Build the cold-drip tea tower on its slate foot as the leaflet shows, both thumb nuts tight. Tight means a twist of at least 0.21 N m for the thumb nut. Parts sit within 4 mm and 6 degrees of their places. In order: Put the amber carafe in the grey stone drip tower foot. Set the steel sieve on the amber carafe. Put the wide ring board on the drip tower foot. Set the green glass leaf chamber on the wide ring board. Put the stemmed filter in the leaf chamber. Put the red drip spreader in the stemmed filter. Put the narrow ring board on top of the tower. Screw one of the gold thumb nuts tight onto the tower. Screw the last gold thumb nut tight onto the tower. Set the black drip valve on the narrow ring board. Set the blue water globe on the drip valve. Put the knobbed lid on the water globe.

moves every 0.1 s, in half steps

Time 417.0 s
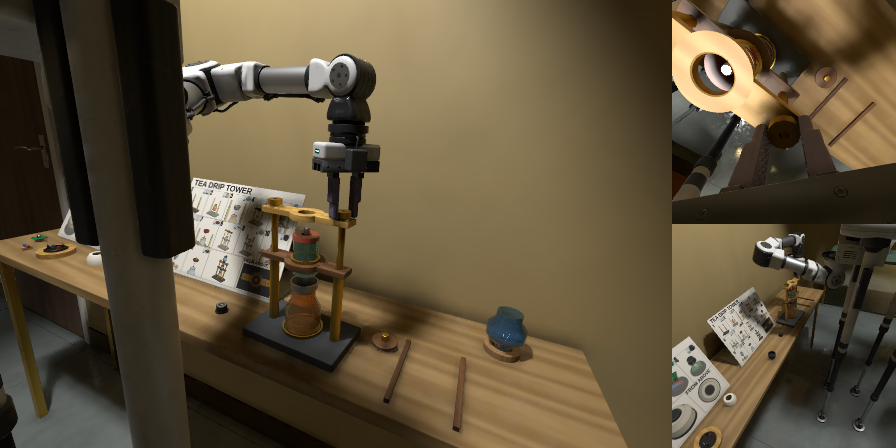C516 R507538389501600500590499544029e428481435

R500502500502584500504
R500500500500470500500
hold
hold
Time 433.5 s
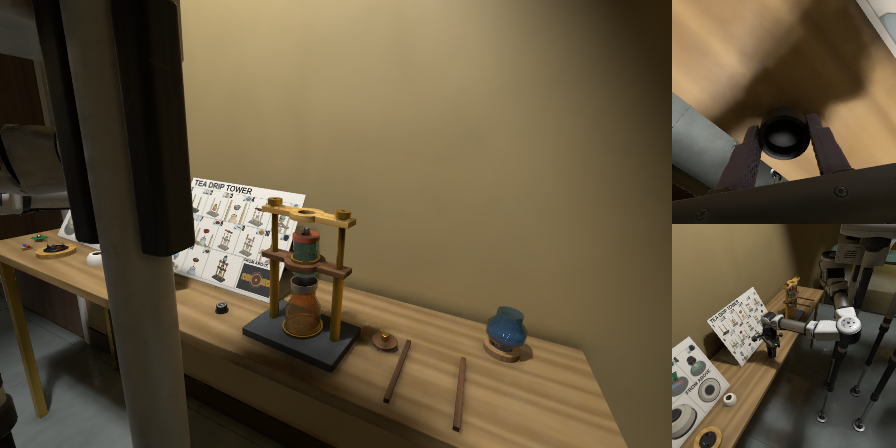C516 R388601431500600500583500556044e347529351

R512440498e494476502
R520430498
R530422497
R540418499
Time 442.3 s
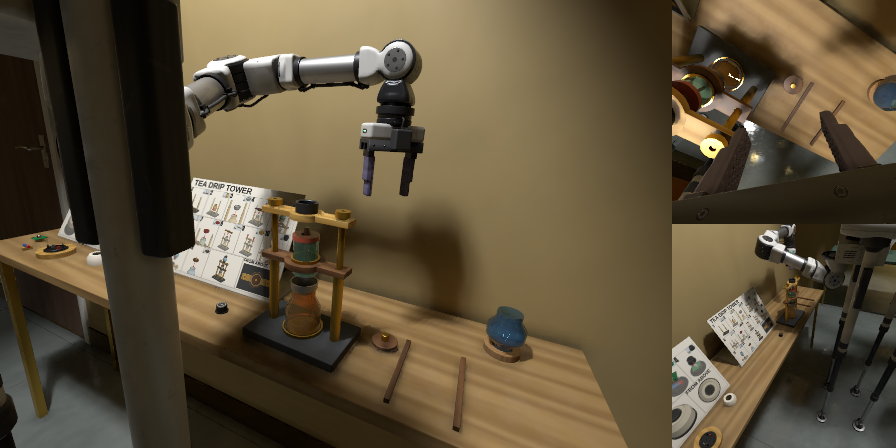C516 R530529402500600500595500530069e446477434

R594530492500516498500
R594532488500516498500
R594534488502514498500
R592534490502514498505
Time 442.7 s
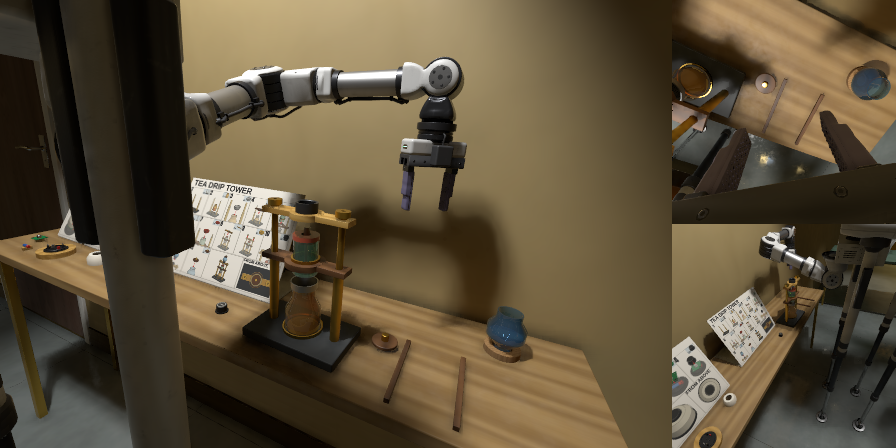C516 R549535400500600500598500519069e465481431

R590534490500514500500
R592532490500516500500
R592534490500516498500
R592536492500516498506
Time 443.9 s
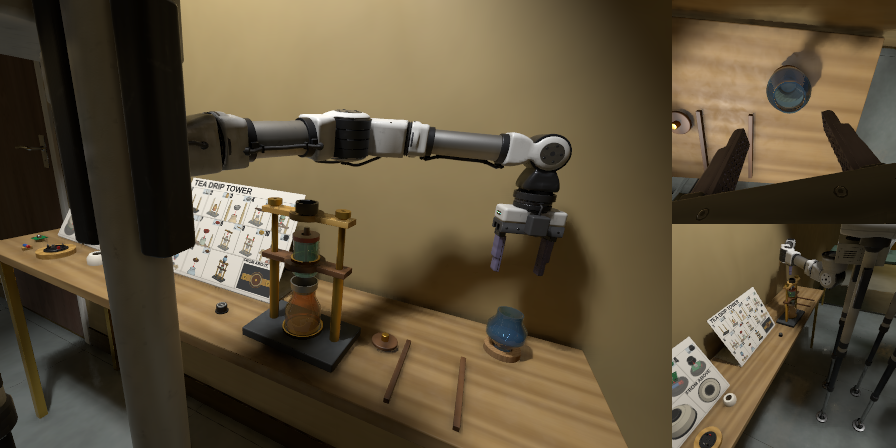C516 R597564395500600500599500489073e507502406

R510550500
R506538500
R502526500
R500518500
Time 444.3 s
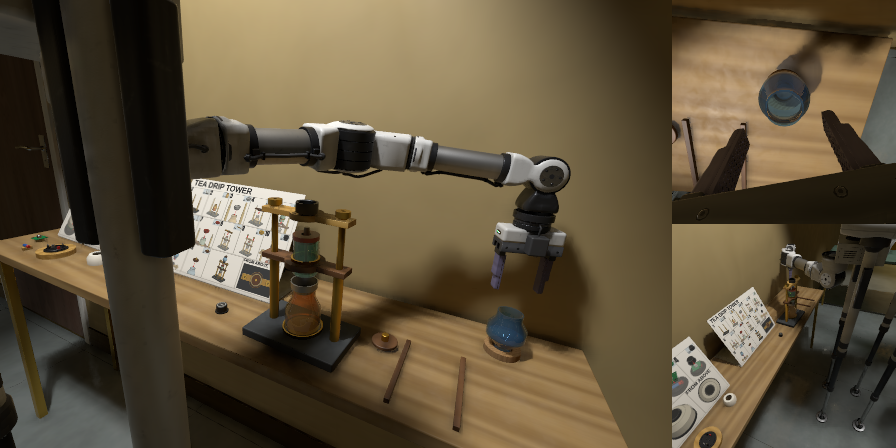C516 R598572395500600500599500489073e508507404

hold
hold
hold
R500506500500500500503
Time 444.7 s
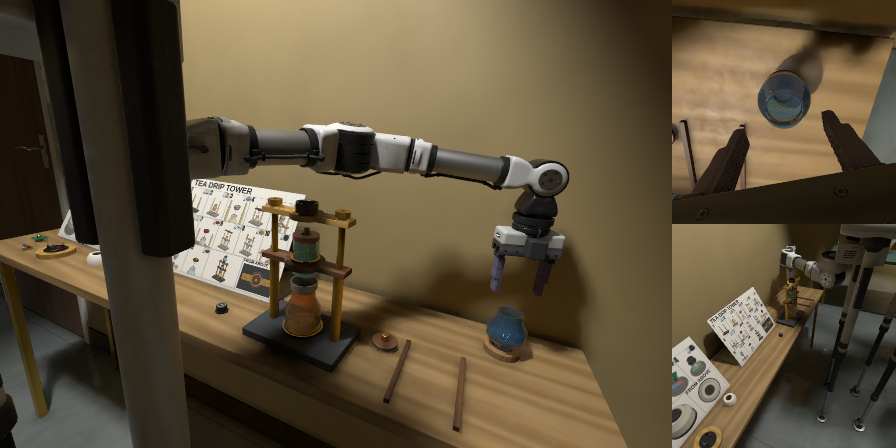C516 R598573395501600500599499489073e508507404

R500514500500500500497
R500528500
R500538500500500500495
R500544500500500500505
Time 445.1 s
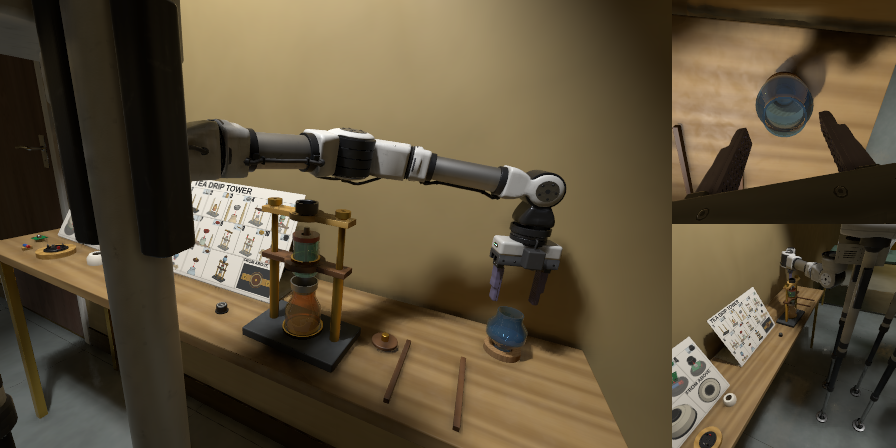C516 R598580395501600500599499489068e508510404

R500544500
R498542498
R500534498
R500522500
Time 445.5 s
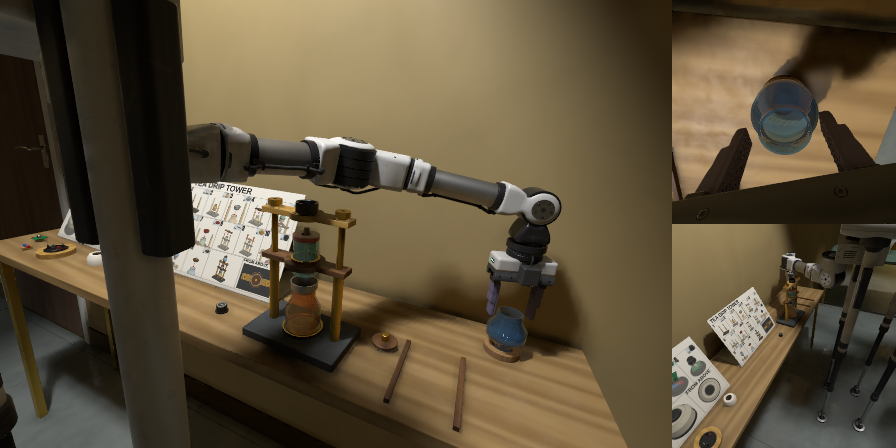C516 R598587394501600500599499489068e508514403

R500514500500500500503
hold
R502502500500500500496
hold
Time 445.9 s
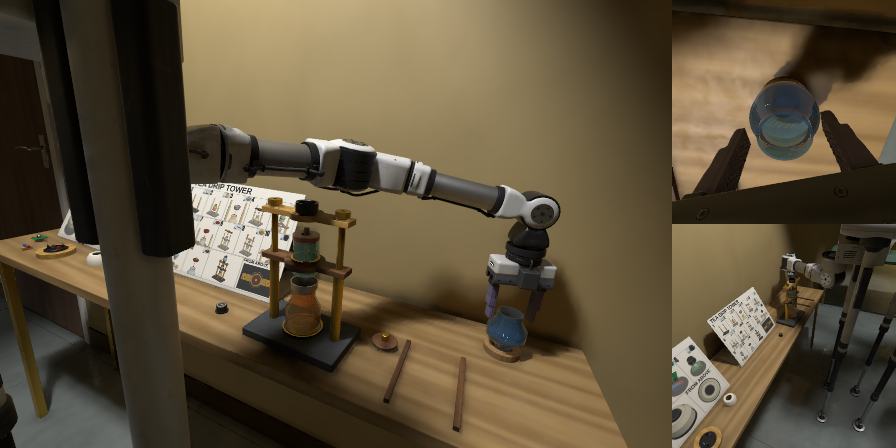C516 R598589395500600500599500489071e509515403

hold
hold
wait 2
R500500500500500500471
hold
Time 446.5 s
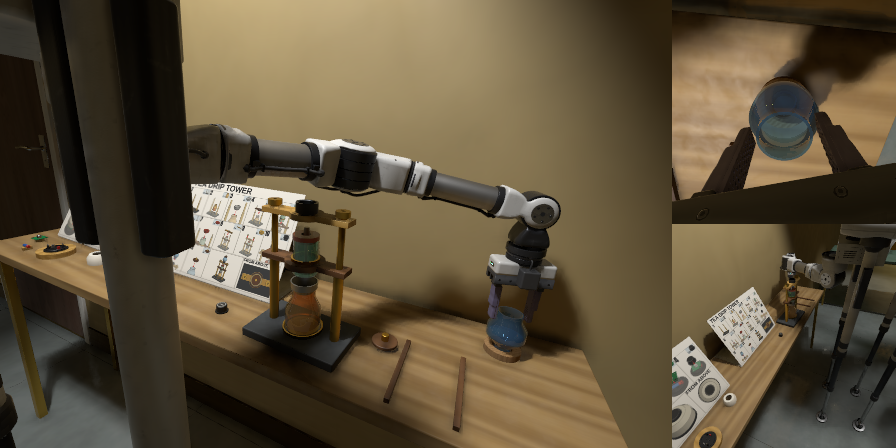C516 R598589395500600500599500489053e509515403

hold
hold
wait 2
R500492500
R500484500
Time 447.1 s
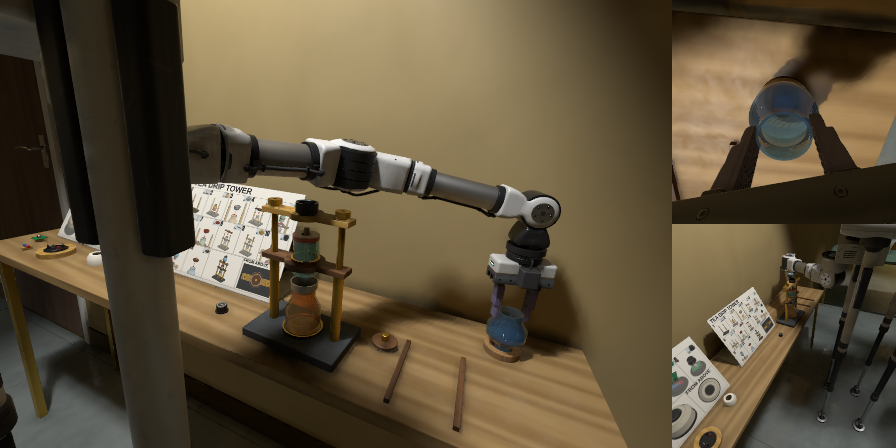C516 R598588395500600500599500489050e509515403

R500468500
R498454500
R494438500
R490424500
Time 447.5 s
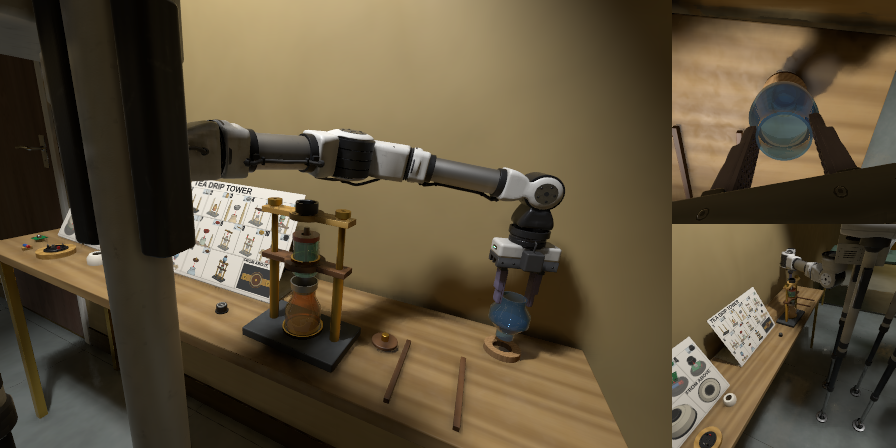C516 R597578394501600500599499489050e508510404

R482414500
R476406502
R466408503
R460410503
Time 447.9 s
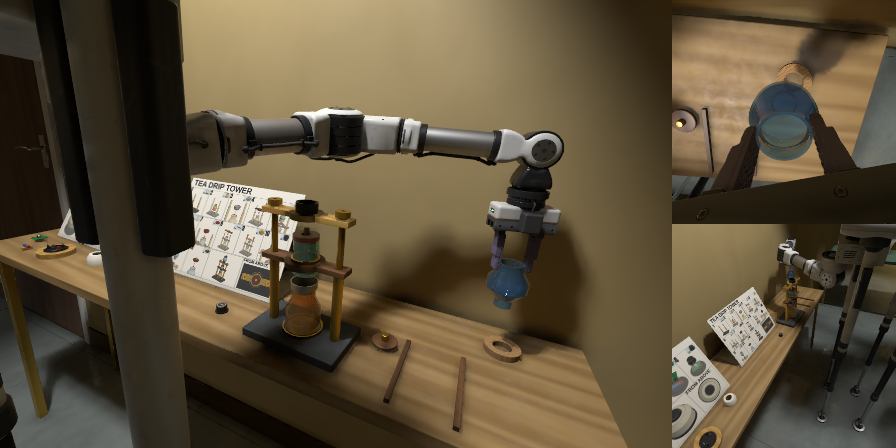C516 R592559395501600500599499489050e503500410

R456414505
R452416505
R442422507
R436426507
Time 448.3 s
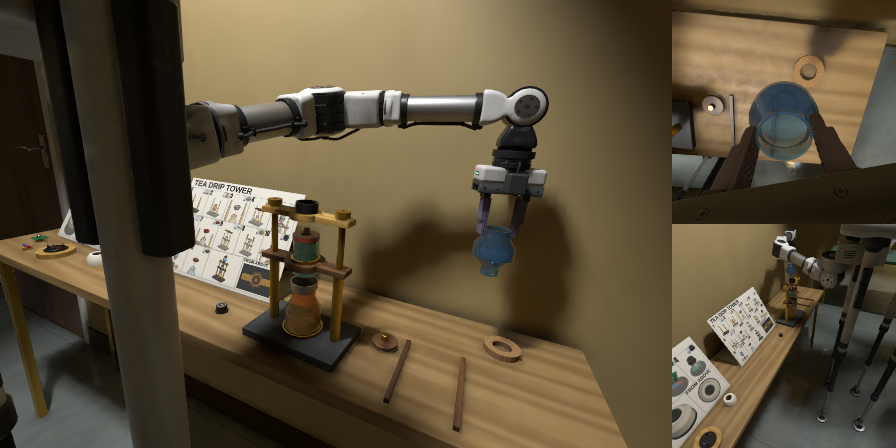C516 R581542396501600500599499489050e494490416

R430432509
R428436509
R424438509
R420438507
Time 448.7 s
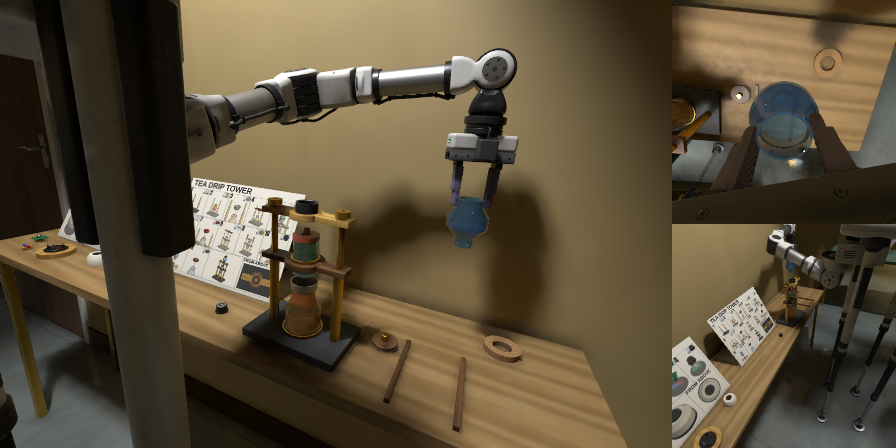C516 R566529398501600500599499489050e481482423

R420440507
R420442507
R422444507
R418448508
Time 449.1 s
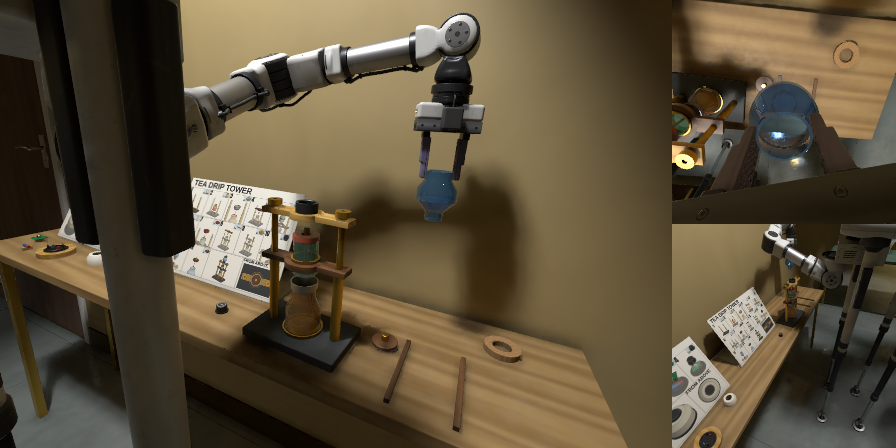C516 R549517399501600500599499489050e467476428

R416452506
R412460506
R410468504
R408474504
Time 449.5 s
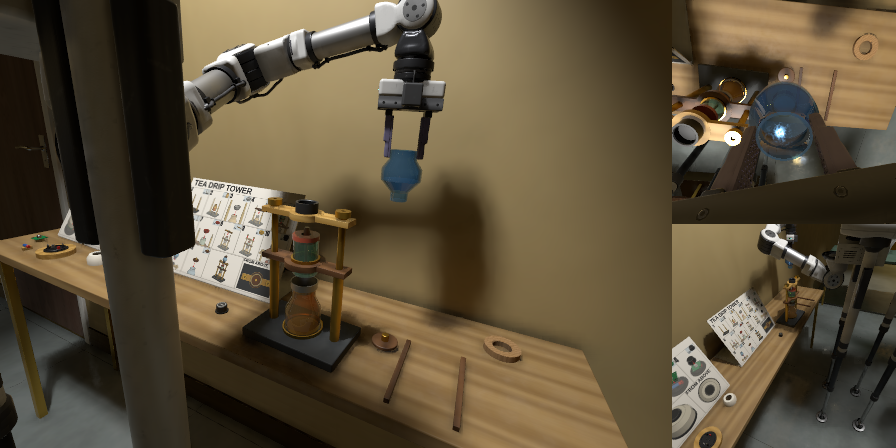C516 R531510400501600500599499489050e451472431

R404480504
R402484502
R402488502
R404492500
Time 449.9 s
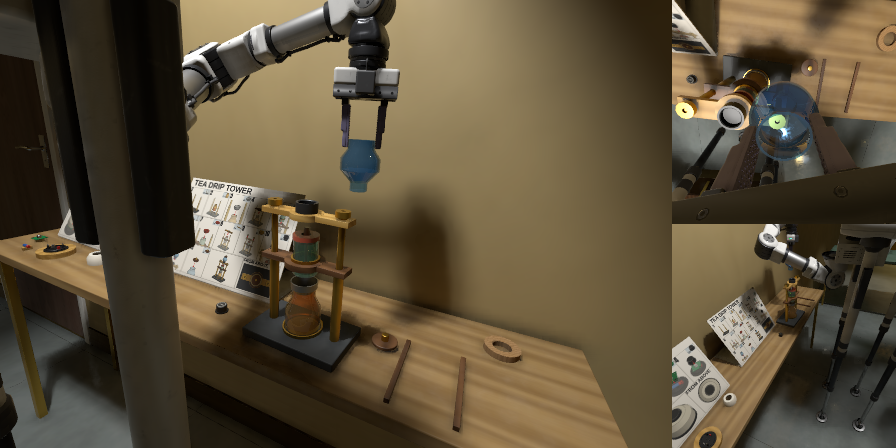C516 R511507400501600501599499489050e432473432

R412496498
R420498495
R432502495e436512493
R442508495
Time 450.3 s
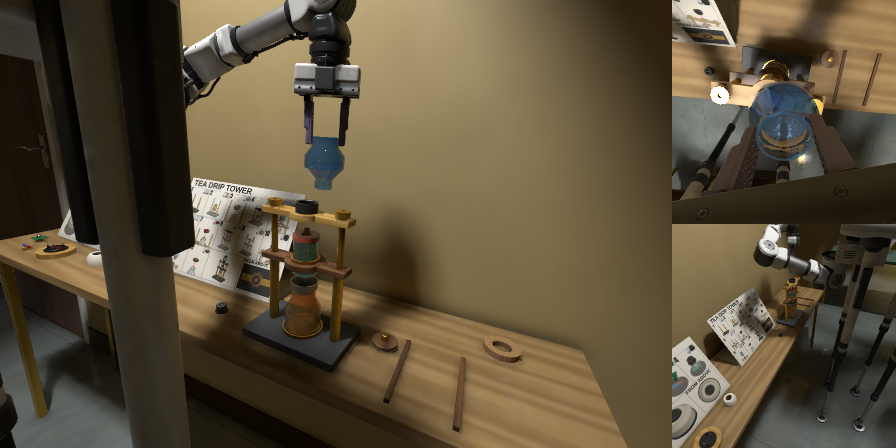C516 R495507399501600500599499489050e417476432

R456514497
R470520499
R484518498
R494514498
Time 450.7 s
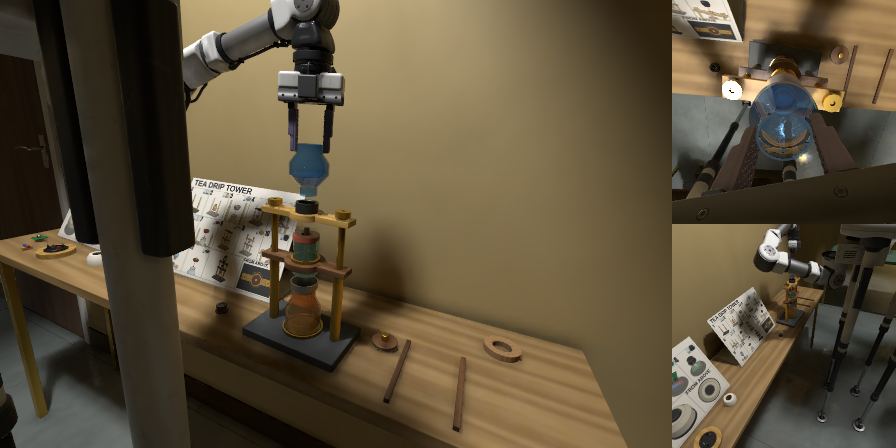C516 R490510398501600500599500489050e410479431

R498508500
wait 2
R500498500
hold
R500504500
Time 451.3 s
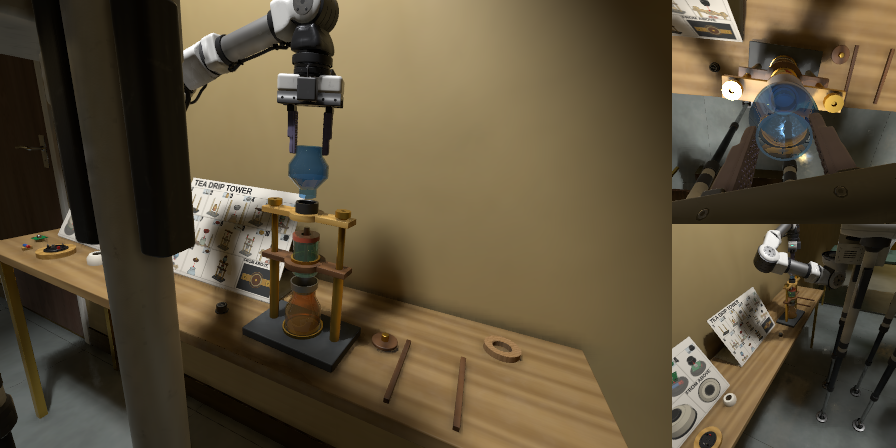C516 R490511398500600500599500489050e410480431

R500510500
R500510500
R500508502
R500506500
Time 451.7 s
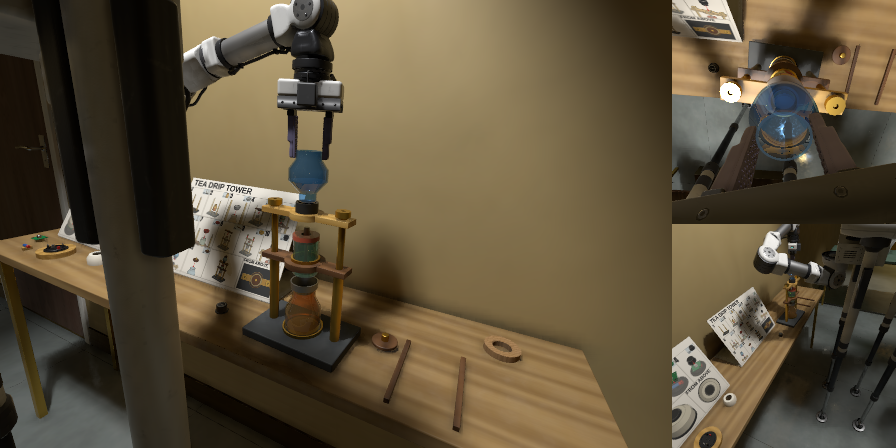C516 R490513398500600500599500489050e409481432

R500504500
R500504500
R500504500
R500504500
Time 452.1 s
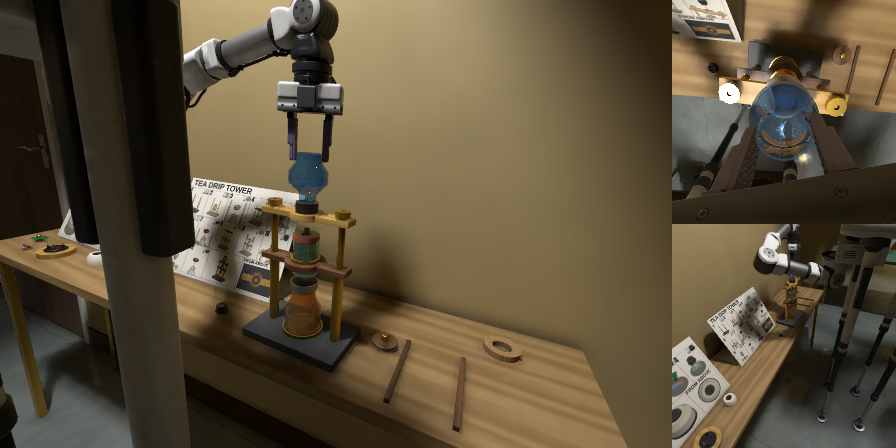C516 R490514398500600500599500489050e409481432

R500506500
R500508500e494492496
R500508500e490484490
Re488478488
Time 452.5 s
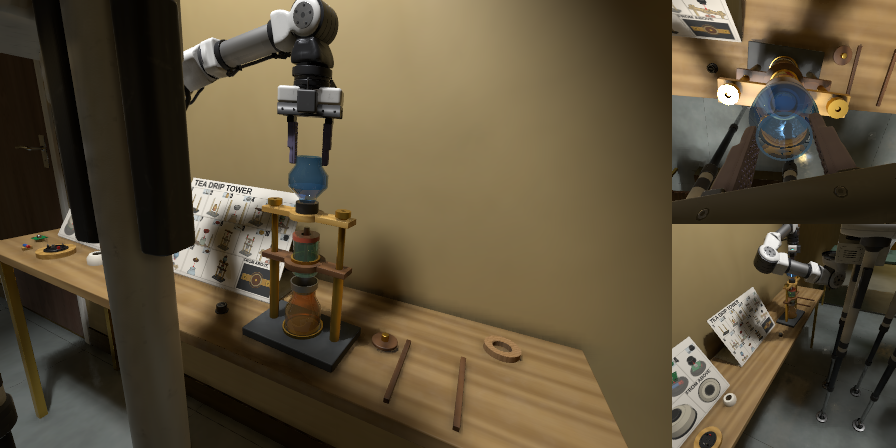C516 R490516398500600500599500489050e408480431

R500504500e490482488
hold
R498504500
R500502500
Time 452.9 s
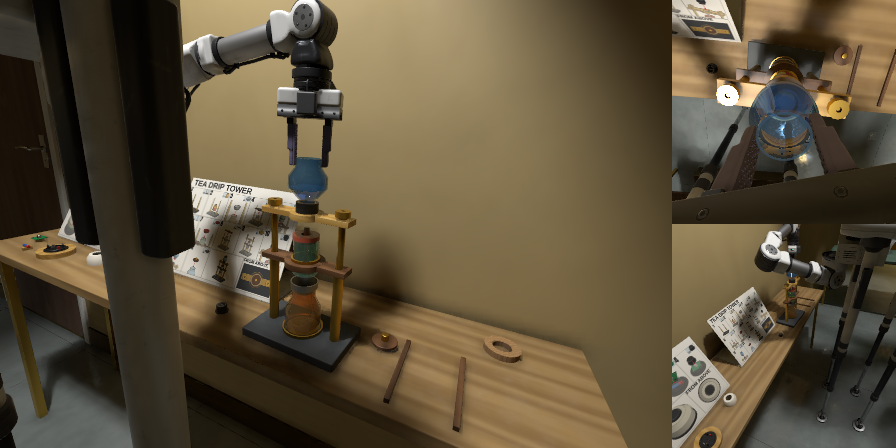C516 R489517398500600500599500489050e407478430

hold
R500502500
hold
R500500500
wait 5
R500500500500500500519
hold
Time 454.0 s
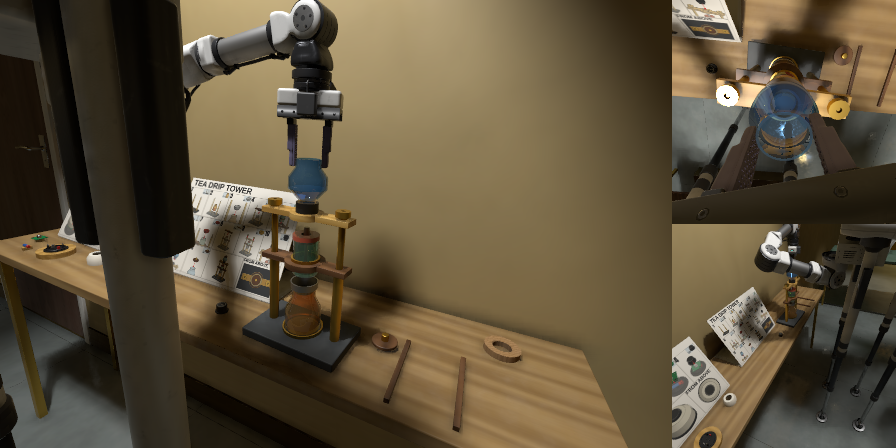C516 R490517398500600500599500489050e407478430

hold
hold
hold
hold
R500492500
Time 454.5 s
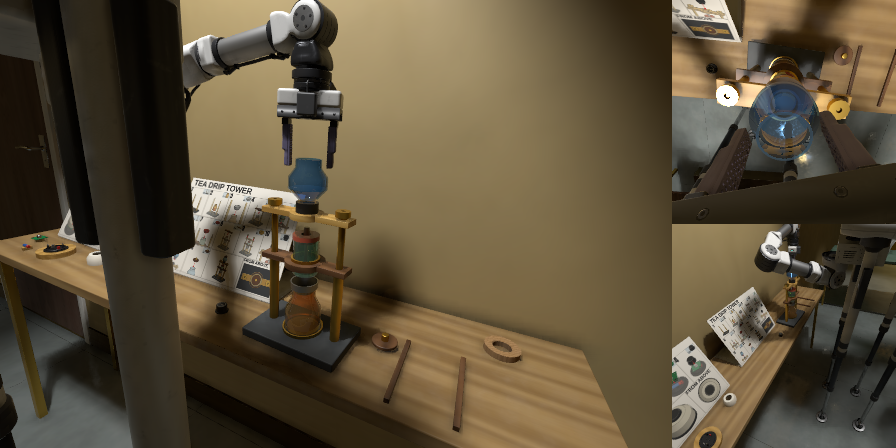C516 R490517398500600500599500489069e407478430

R502484500
R506470500
R514460504500500500503
R536458513498500500500
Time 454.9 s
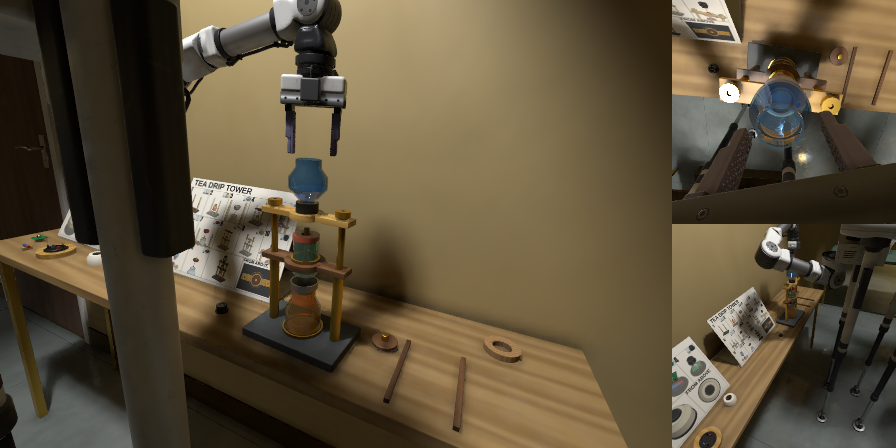C516 R492510399501600500599499489069e408476429

R558464519494500502494
R578480525490498502500
R589496528490498500491
R592516524490498500500
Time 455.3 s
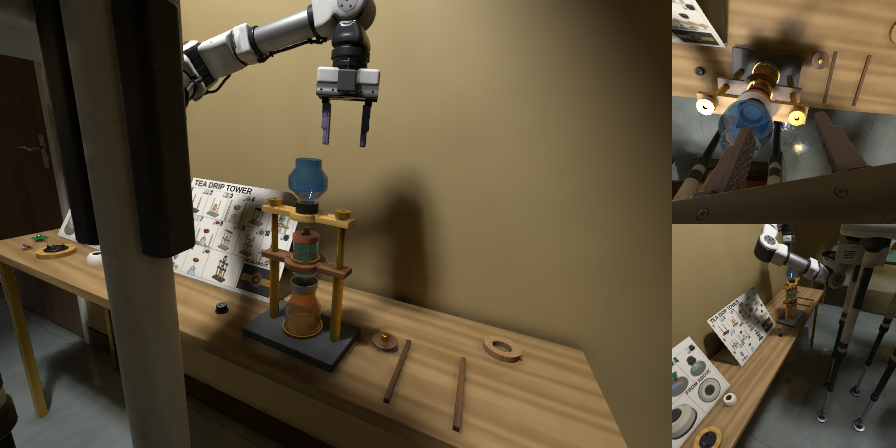C516 R508507404499600493600500490060e422473431

R590532518490498500496
R582550510488498500500
R574564503486498500496
R564574495486498500500
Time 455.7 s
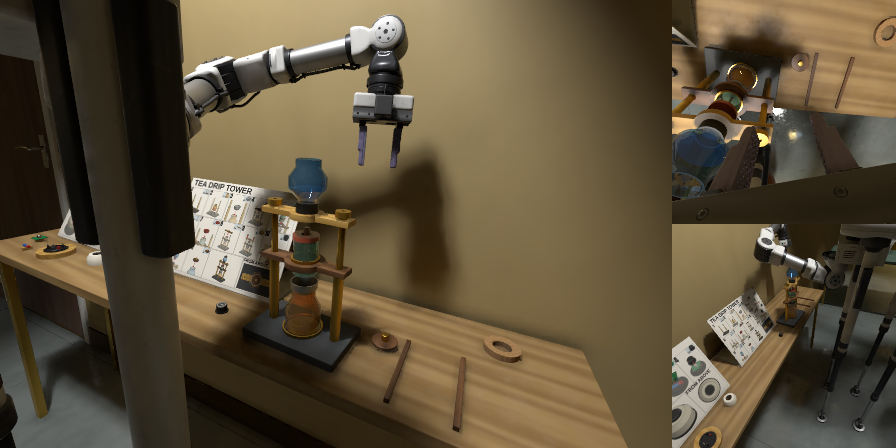C516 R524517406498599484600500492052e437478435

R558580489486498500496
R554584487488498500500
R552586489488496500497
R544588491488496498500e532550507
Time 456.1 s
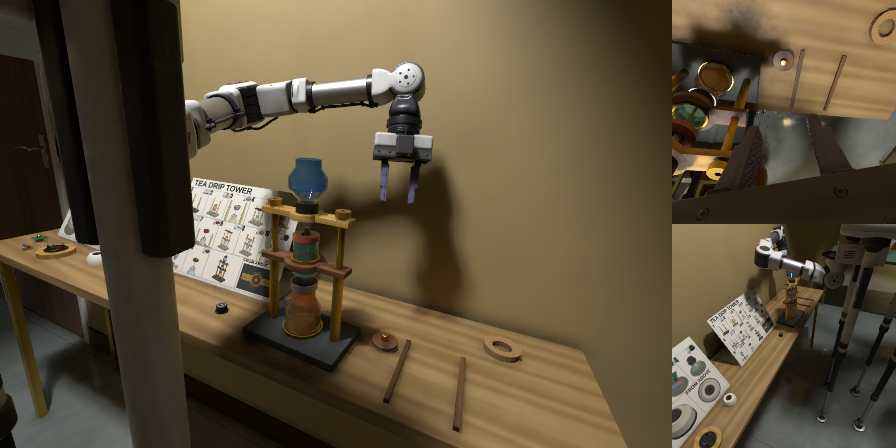C516 R535535404498597475600501494045e448488437

R534592493488498498497
R518594496492500500500
R508598498494500500497
R498598500
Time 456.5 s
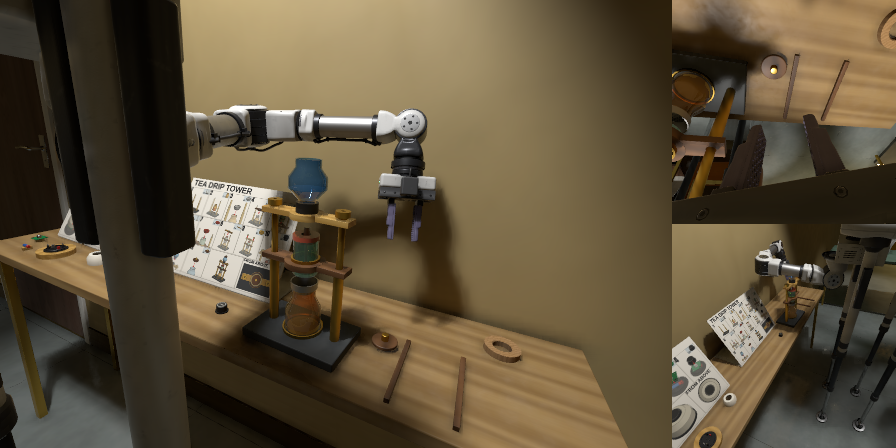C516 R539555403498595469600500494039e451500438

R494598500496500498497
R492598496496500500500
R490596492496500500500
R490590490
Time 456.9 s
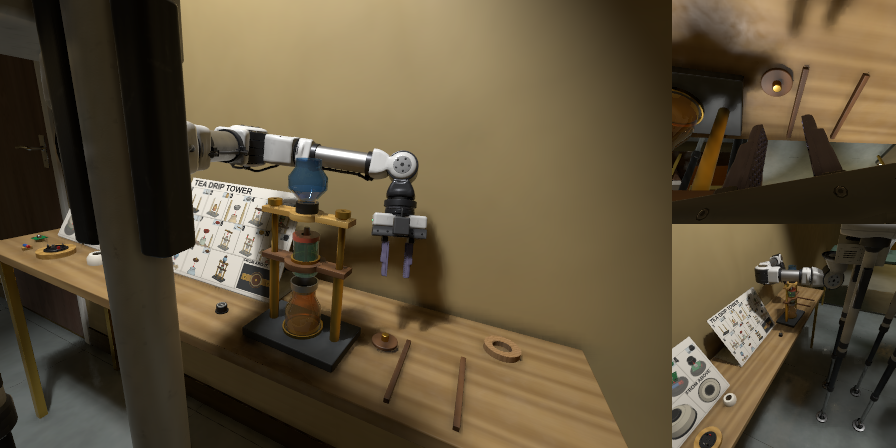C516 R537575402498594466600500494036e450511439

R492582488
R494570486
R494558486
R492546488
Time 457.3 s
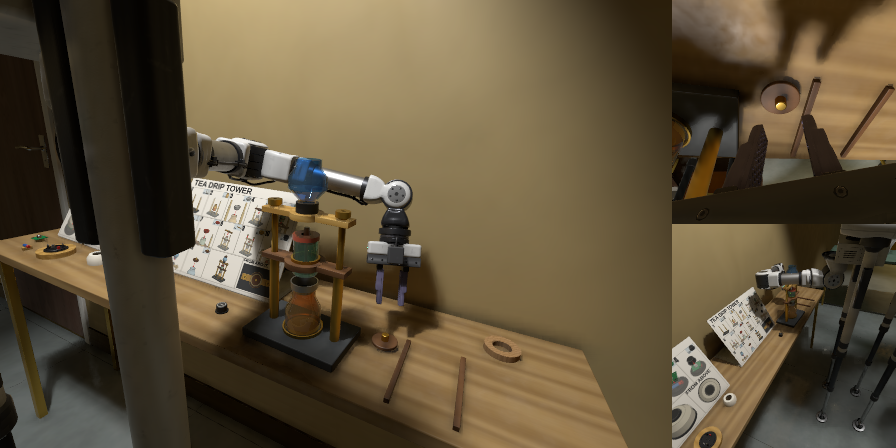C516 R536589399498594466600500494036e449519439

R494538492500500500503
R496526494
R498516496
hold
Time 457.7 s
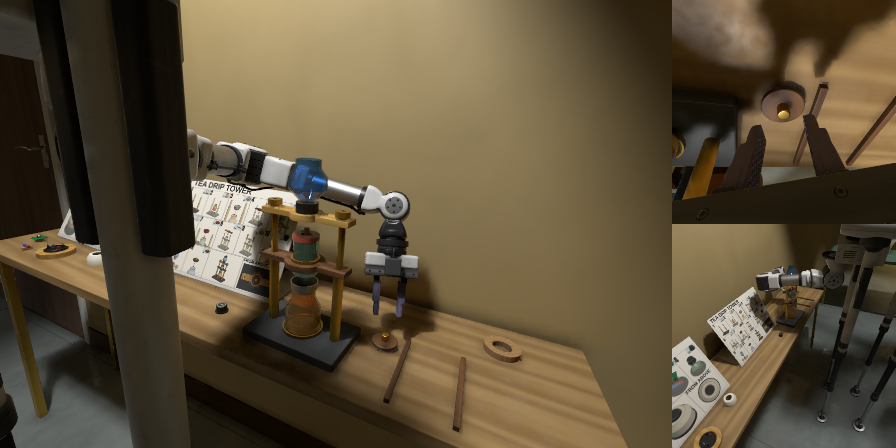C516 R535594398498594466600500494039e449522439

R500502498500498500496
R500500500
hold
R500500500500500500506
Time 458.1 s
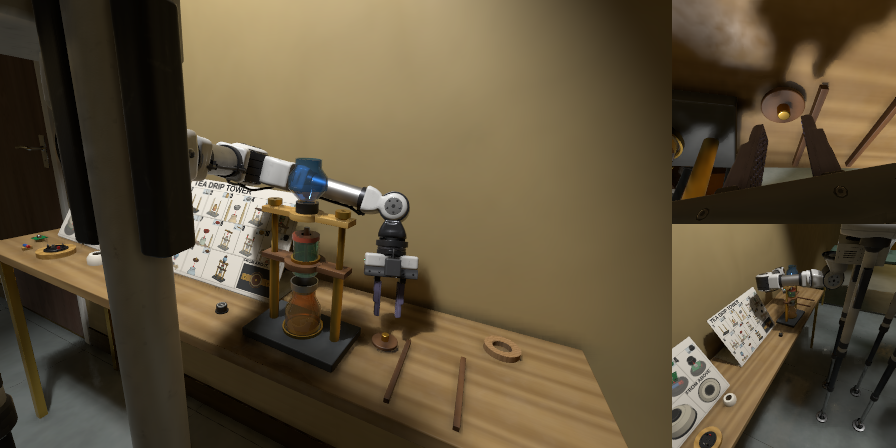C516 R535594398498594466600500495035e449522438

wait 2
R500508496
R498516494500502500496
R498528488
R500536486500500500494
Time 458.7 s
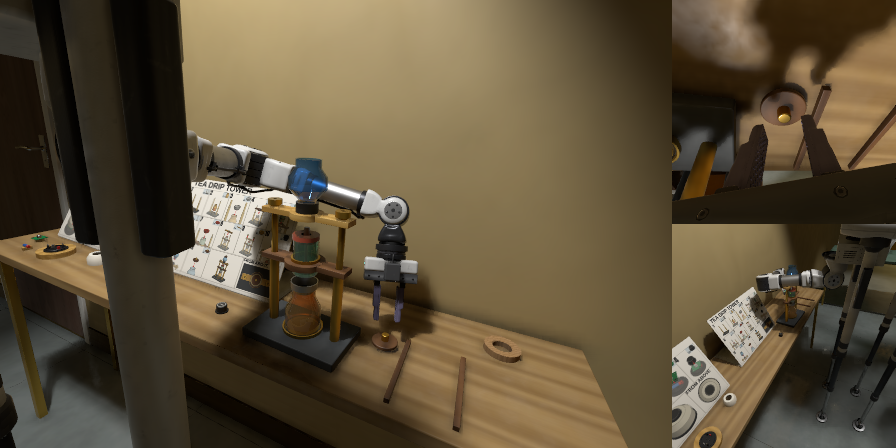C516 R534597397498594466600500494031e450523438

R500540484
R500534486
R498526490
R500518494
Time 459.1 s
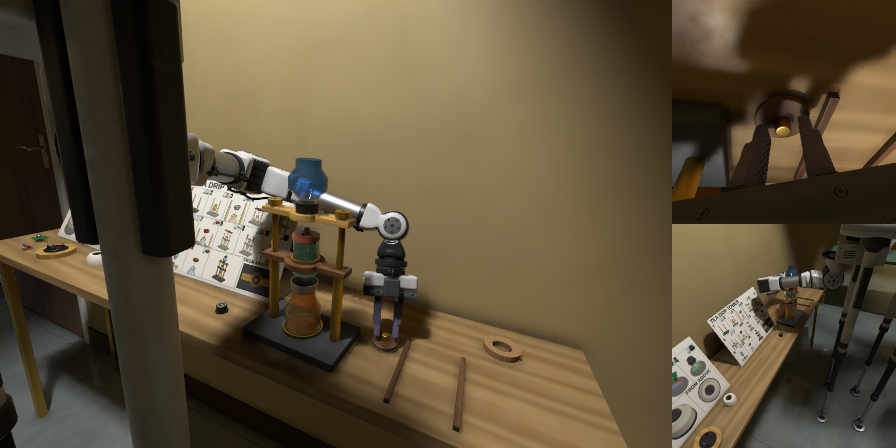C516 R534604394498594466600500494029e451527437

hold
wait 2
R500500500500500500472
hold
hold
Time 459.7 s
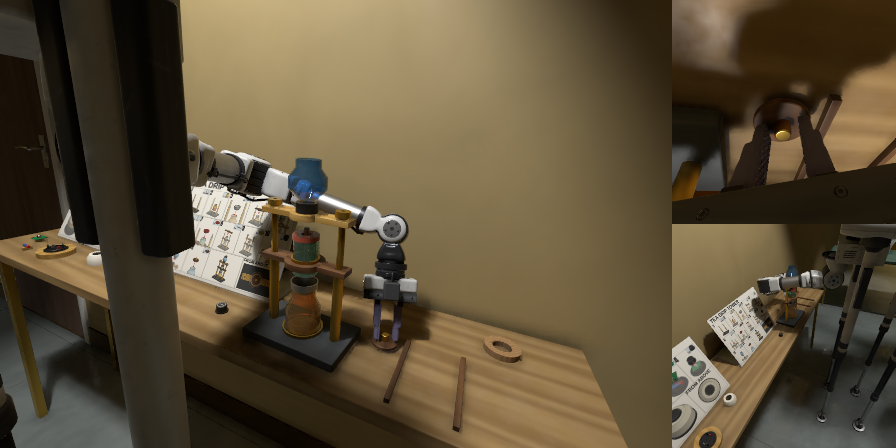C516 R534605394498594466600500494022e451528437

hold
hold
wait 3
R500492500
R500484500
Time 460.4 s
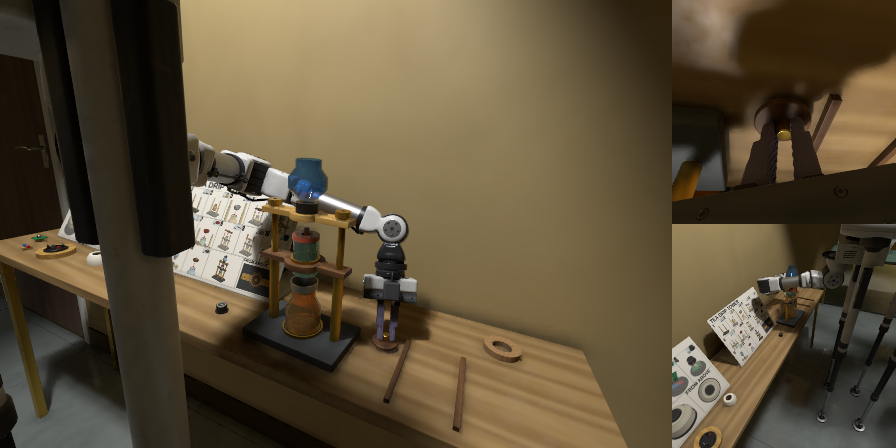C516 R534605393498594466600500494015e451527437

R500468502
R502454504
R504438510
R508426514
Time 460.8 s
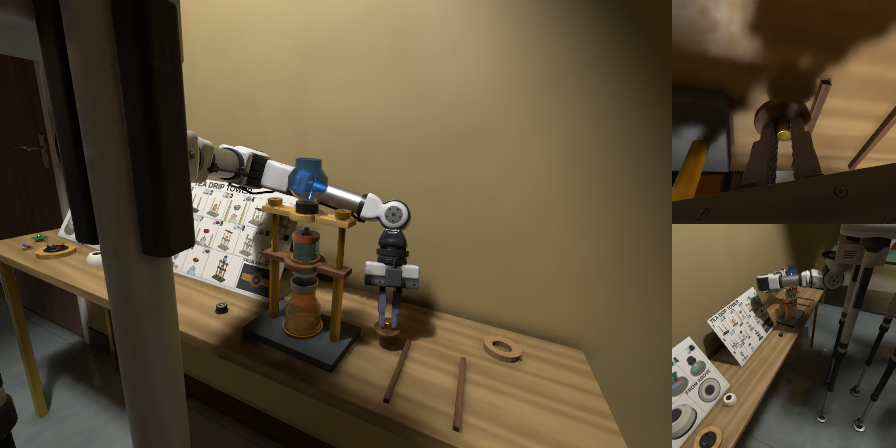C516 R535596394498594466600500494015e450523438

R514416518
R516410520
R514408522
R512406522
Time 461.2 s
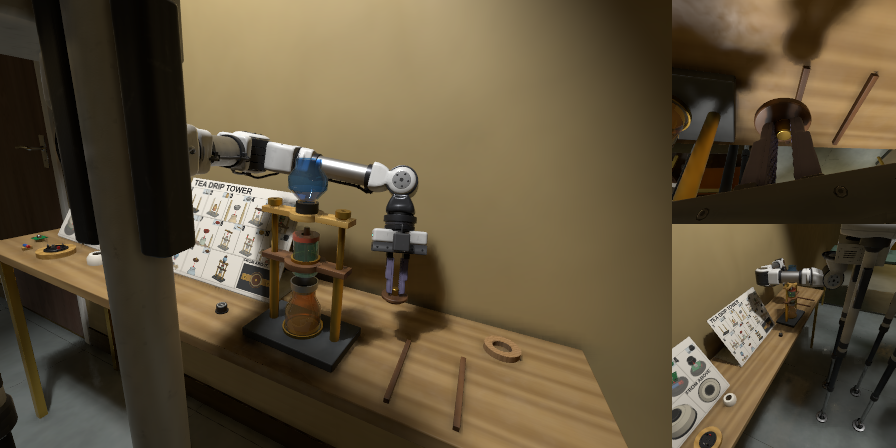C516 R538577399498594466600500494015e451513439

R508404518
R506404514
R500404510
R494402508
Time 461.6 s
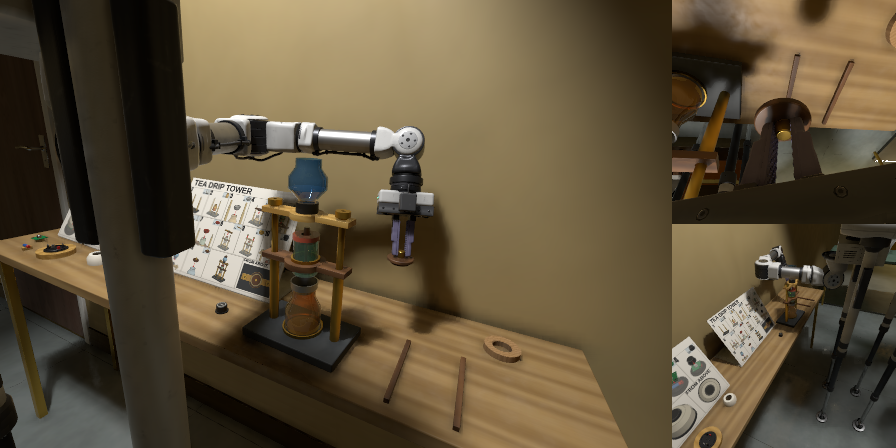C516 R539558402498594466600500494015e451504439

R492402508
R490402506
R484404504
R474406504
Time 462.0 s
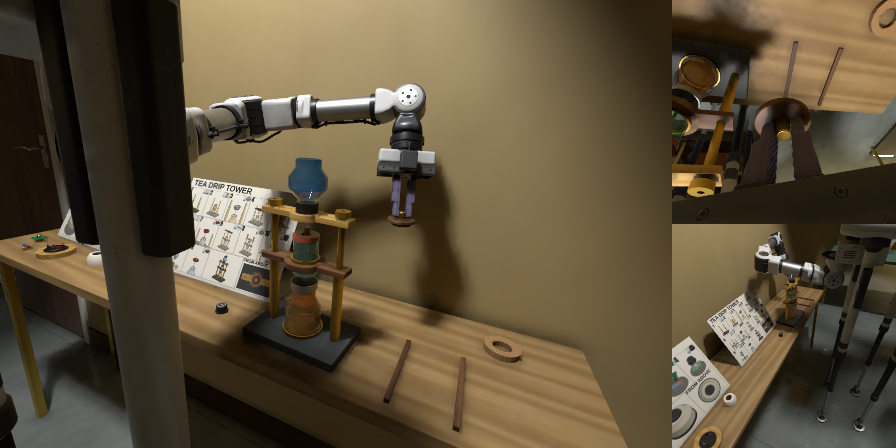C516 R537537403498594466600500494015e449494438

R464410507
R454414507
R446418505
R440422505e450462493
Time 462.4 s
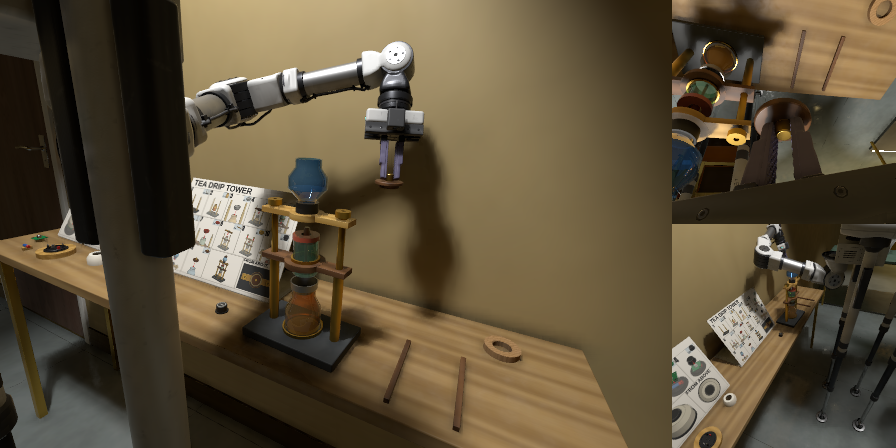C516 R528519404498594466600500494015e442486437

R436428503
R430434497
R420448491
R416460486
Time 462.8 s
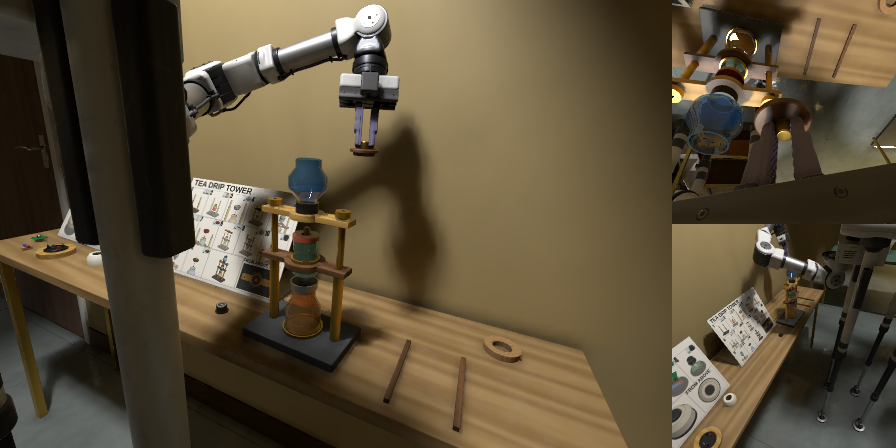C516 R513505404498594466600500494015e429480435

R416476482
R420490479e428502489
R430502481
R442508483
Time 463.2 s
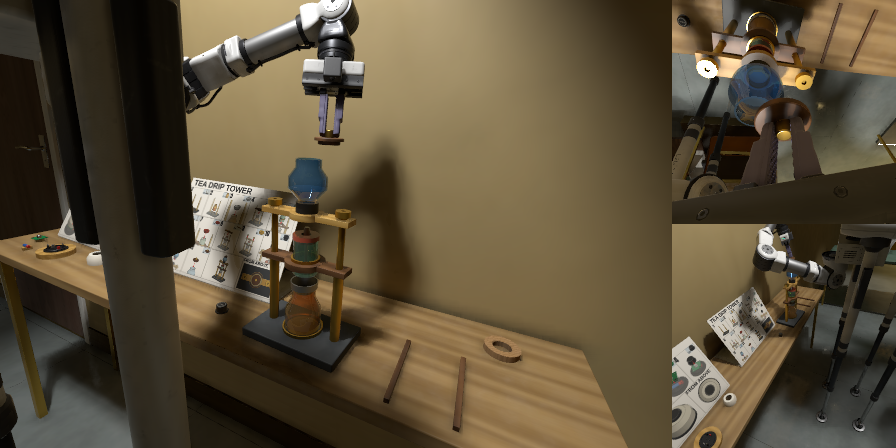C516 R497502400498594467600500494015e415481433

R458516489
R470518493
R482518496
R492514498
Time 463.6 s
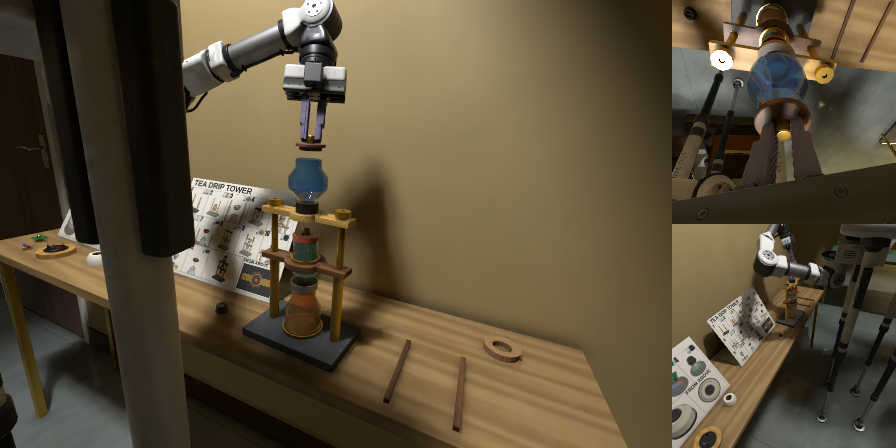C516 R490506398498594466600500494015e408484432

R498508500
R500504500
hold
hold
